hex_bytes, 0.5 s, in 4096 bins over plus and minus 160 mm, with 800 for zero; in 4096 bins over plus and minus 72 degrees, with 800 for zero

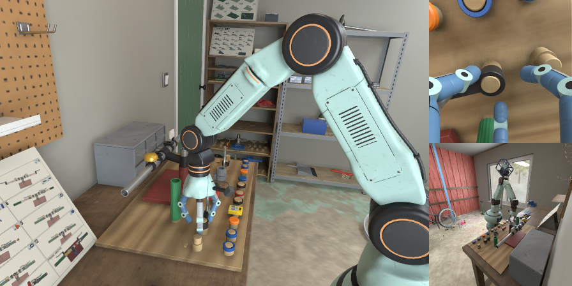R -21 476 662, 4 100 -5, -83 0 -56, 52, tips 0 -34 147, 30 17 147, -29 17 146. Base. Camera 1410, 2 34 94, 100 -5 0

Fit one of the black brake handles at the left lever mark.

800800800800800800D0D8007997FA7657AC80288C7AE802800800800
